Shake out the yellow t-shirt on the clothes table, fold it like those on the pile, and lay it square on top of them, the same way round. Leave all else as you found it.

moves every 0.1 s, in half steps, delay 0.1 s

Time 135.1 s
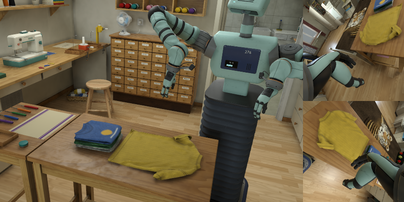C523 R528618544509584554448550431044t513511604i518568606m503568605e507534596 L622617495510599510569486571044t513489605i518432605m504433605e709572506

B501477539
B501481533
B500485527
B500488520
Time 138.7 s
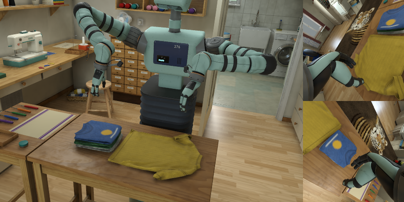C523 R446618539502584554458549424042t513512605i518567606m503567605e417534589 L544618503509599511558486580041t513486604i518433605m504433605e628573527

R516502465492500500500t500503500 L492514468498492502500t500497500
R524504455490498501500t500508499i500494499m500496500 L488520459496490502500t500492499i500505499m500503499
R529506445486498501500t500501500i500498500m500499500 L486526453496488502500t500499500i500501500m500501500
R529512437484498501500t500506499i500494499m500497499 L485532447496484502500t500494499i500504500m500503500
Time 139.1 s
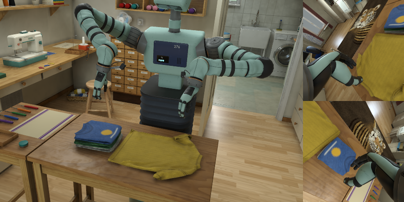C523 R450619528501588548458544420032t513518604i518563605m503564605e422535581 L541623494507599510552488585032t513481604i518437605m504436605e624577525

R531516434482498499500t500497500i500501500m500499500 L483536443494482502500t500504501i500499501m500501501
R534522432480498499500m500500501 L483538443492482502500
R531526434480498501500m500501500 L483540445492482504500
R529530435480498501500 L483540447494482504500
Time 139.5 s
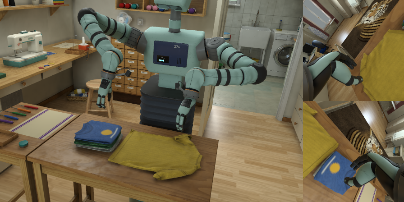C523 R457625513500593536459533415035t513516604i518563605m503564605e428540571 L537632481504600507540492591035t513484605i518437606m504437606e617583522

R529534439480498501500 L485540449494480504500
R525536443480498499500 L486540453492480502500
R523538445480498499500 L486540459492482502500
R519540449478498501500 L486538463492482504500
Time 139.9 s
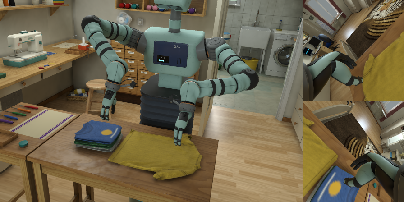C523 R463633499500597524461521411036t513515604i518564605m503564605e434548562 L534641470502600504526496596035t513484605i518436606m504437606e608590521

R516542453478498501500 L490540465494482504500
R514544457482498499500 L492540470494484502500
R514548459484496499500 L491540474496486502500
R512554461486496499500e527550477 L491540478496490500500
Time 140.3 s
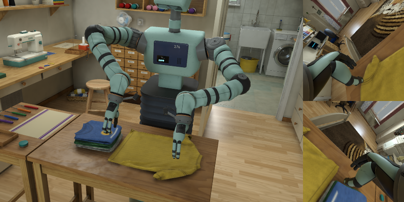C523 R467644488499599511462510408036t513515604i518564605m503564605e439558557 L532651462500600501514499599035t513484605i518436606m504437606e601595521

R508558464488494499500 L491538480498492500500
R507558472488494499500 L495534484498494500500
R505556478490496499500 L497530488498494500500
R503548484492496500500 L496524492
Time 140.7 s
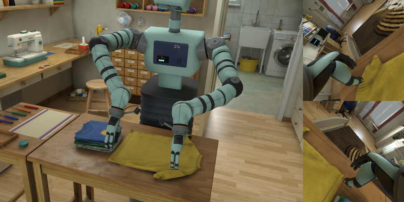C523 R469657481500600504466504406036t513515604i518564605m503564605e444570553 L531659458500600501509499600035t513484605i518436606m504437606e594599522

R501538488492498500500 L498518496498496500500
R500526494494498500500 L498512498
R500516496 L500506500500498500500
L500500502
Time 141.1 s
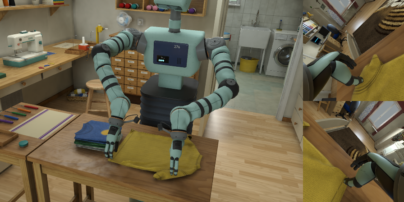C523 R469664478500600501468501405036t513515604i518564605m503564605e446576553 L530663457500600500507500600035t513484605i518436606m504437606e591601522

R500500502498500500500 L500498502
hold
hold
hold
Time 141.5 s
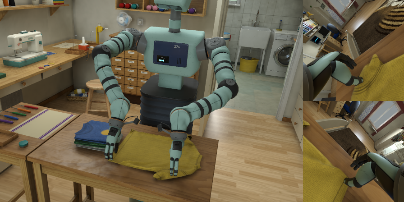C523 R469665478500600500468500405036t513515604i518564605m503564605e446577553 L530663456500600500507500600035t513484605i518436606m504437606e591601522

hold
R500502504 L500502502
R500506504 L500508504
R500512504 L498514506
R498518506 L496518504
R498520506 L496520504498500502500
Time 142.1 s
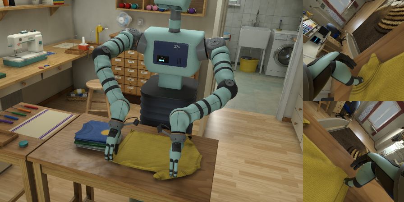C523 R469667478500600500468500405036t513515604i518564605m503564605e446579553 L530666457500600500507500600035t513484605i518436606m504437606e589603523

R498520506 L496520504
R500514504 L498516504
R500508504 L498510504
R500504504 L500504504
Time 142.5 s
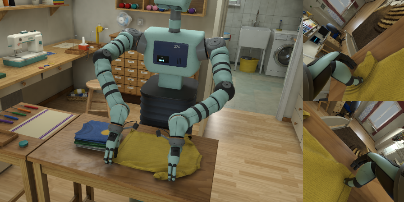C523 R468672479500600500468500405036t513515604i518564605m503564605e447583553 L529671457499600500507500600035t513484605i518436606m504437606e588605524

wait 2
Lt500501500
hold
Lt500501500
Rt500502500i500497500m500498500 Lt500497500i500504500m500504500
R500498504496500502500t500505500i500495500m500496500 L500496504t500494500i500506500m500506500
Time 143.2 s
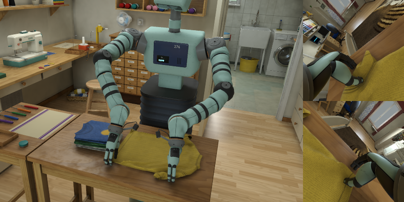C523 R468672479500600500468500405035t513516604i518563605m503564605e447583553 L529671457499600500507500600034t513484605i518437606m504438606e588605524

R500498506494498504500i500495500 L500496506500500498500i500506500m500506500
R502498508t500504500i500495500m500496500e502498498 L502498506t500494500i500506500m500506500
R502500506498500502500t499504500i500495500m500496500 L502498506t500494500i500506500m500506500
R502500506i500495500m500496500 Li500506500m500506500
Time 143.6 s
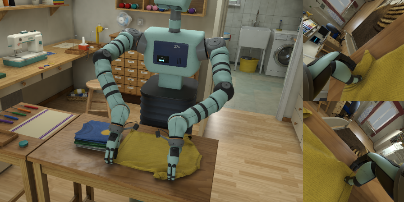C523 R468672480498600497468497405025t513520604i518557605m503558605e446582553 L529671458500600500507500600020t513477605i518445606m504445606e588605524

Rt500503500i500495500m500496500 L500496504t500494500i500506500m500506500
R500500506t500503500i500495500m500496500 L500496506t500494500i500506500m500506500
Rt500504500i500495500m500496500 L500498506t500494499i500506499m500506499
R500500506i500495500m500496500 L502498506t500493499i500507499m500506499
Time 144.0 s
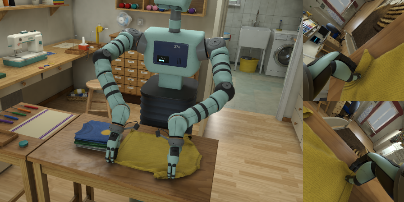C523 R468672480498600497468497405016t513524604i518551605m503554605e446582553 L529671459500600500507500600006t513471605i518452606m504453606e588605524

R502500506t499504500i500495500m500496500 Lt500494500i500506500m500506500
R502500506t499504500i500494500m500496500 L502496504t500495500i500505500
Rt499504500i500494499m500496500 L500496504t500494500i500506499m500506500
R500498504t500504500i500493499m500496500 L500496504t500492499i500506498
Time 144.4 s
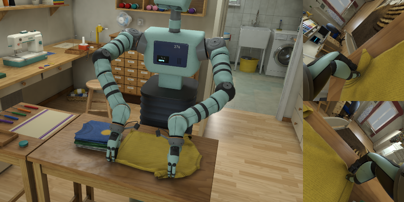C523 R469672481498600497468497405007t513527604i518545606m503549605e445582554 L529671459500600500507500600000t513469606i518456606m504457607e589606524

R500496504t500505500m500496500 Lt500493498m500503498
Rt500505500i500495499m500496500 Lt501486496i498509497m500506497
Rt500506499m500495500 Lt502481493i498512495m500508496
Rt500507499m500495500 Lt502479492i498514494m500508496
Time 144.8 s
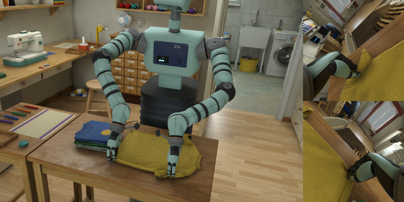C523 R469672481498600497468497405000t512530605i518541605m503544605e445582554 L529671459500600500507500600000t512468606i519457606m503458607e589606524

Rt500507499m500495500
Rt500503499i499498499m500498500 Lt502479492m501508495
Rt501509497i499494497m500498498 Lm502508496
Rt502515495i498490496m500496497
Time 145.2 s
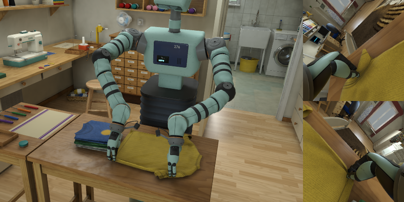C523 R469672481498600497468496405000t512531605i518542605m503541606e445582554 L529671459500600500507500600000t510468606i514457606m501459606e589606524

Rt502519493i498488495m501495497
hold
hold
hold
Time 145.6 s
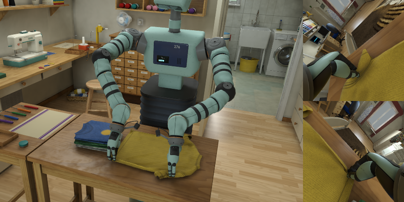C523 R469672481498600497468496405000t512532605i518540605m504541605e445582554 L529671459500600500507500600000t510468606i514457606m503458607e589606524

R500496502 L502494504
R500494504498500500500 L502490504498500500500e502492496
R502490506496502500500 L502486506
R502486506 L502482508496502502500
R502484506496502500500 L504478508496502502500
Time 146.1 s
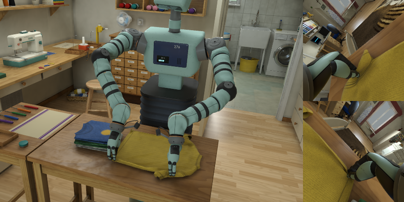C523 R469671482498600495467495406000t512532605i518540605m504541605e444581554 L529669460500600498507502600000t510468606i514457606m503458607e592604524

R504482508496502502500 L505476510496502500500
R503480510496504502500 L505476512494502500500
R503482512494504502500 L505476514492502502500
R505484514494504502500 L505478518492502502500
